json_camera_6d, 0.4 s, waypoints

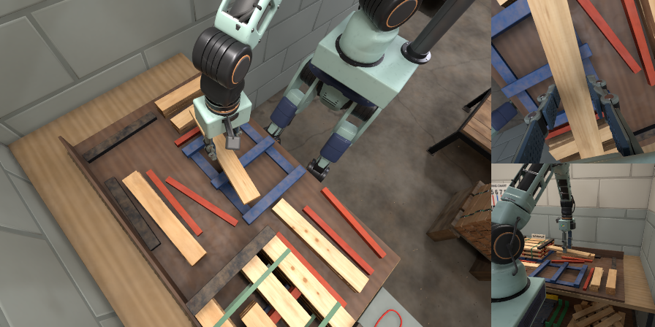R -57 -39 620, -8 41 91, -86 43 -27, 44. Base. Camera 1535, 8 -42 -91
{"arm": {"position": [-0.057, -0.039, 0.620], "rotation": [0.503, 0.804, -0.316, -0.860, 0.430, -0.274], "gripper": 0.044}, "base": [0.000, 0.000, 0.000]}

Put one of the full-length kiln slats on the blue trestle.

{"arm": {"position": [-0.058, -0.039, 0.620], "rotation": [0.494, 0.809, -0.319, -0.866, 0.423, -0.269], "gripper": 0.035}, "base": [0.049, -0.008, -0.124]}
